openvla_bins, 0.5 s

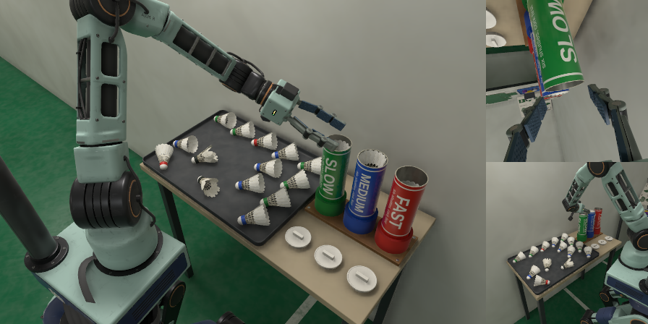R 224 -71 931, 86 51 -1, 38 -63 68, 76. Camera 845, -6 -75 -66

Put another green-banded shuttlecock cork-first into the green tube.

120 110 124 129 127 129 141
